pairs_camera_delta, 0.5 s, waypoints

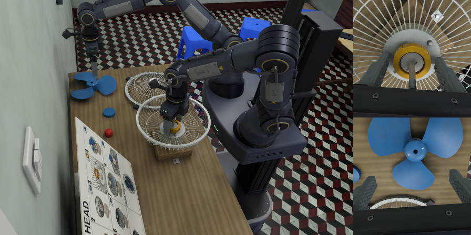R -347 -221 1250, -9 71 70, -28 -69 67, 110. L -13 24 1062, -8 71 70, 55 -56 62, 69. Base. Camera 1678, 9 -71 -70

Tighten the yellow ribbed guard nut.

L: position x=+0 y=+1 z=+0 rotation rx=+0.0 ry=+0.2 rz=+0.2 grip=-4 | base forward=+0 left=+0 turn_left=+0.0
